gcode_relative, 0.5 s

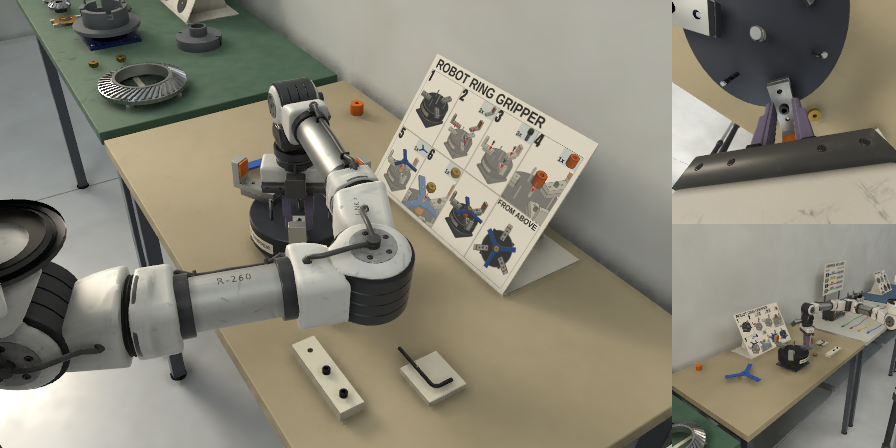R 674 238 126, 0 0 -100, 85 -52 1, 22. Base. Camera 276 -556 796, 41 68 -61, 86 -51 1

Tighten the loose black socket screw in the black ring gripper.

G91 G1 X0.0 Y0.0 Z0.0 A0.0 B0.0 C8.3 S0.0
